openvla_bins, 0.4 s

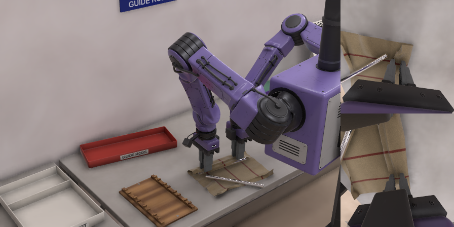R 246 148 1843, 2 88 47, -51 -40 76, 15. L 124 185 1778, 2 88 47, -51 -40 77, 15. Base. Camera 1815, -2 -89 -46

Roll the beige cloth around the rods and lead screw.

128 128 128 128 128 128 33 127 128 128 127 128 127 34 128 128 128
